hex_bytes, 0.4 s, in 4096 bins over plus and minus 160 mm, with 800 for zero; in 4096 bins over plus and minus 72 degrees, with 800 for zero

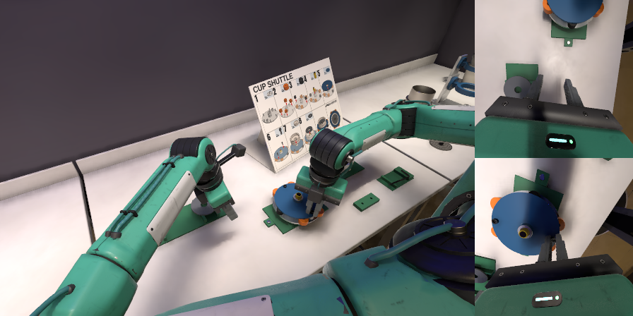R 203 551 447, 0 100 1, 87 1 -50, 9. L -21 523 432, 32 94 13, 39 0 -92, 44. Base. Camera 1471, 0 64 77, 100 0 0

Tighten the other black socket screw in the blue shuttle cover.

8017F7800800802809DA6800800800800800800992800800800
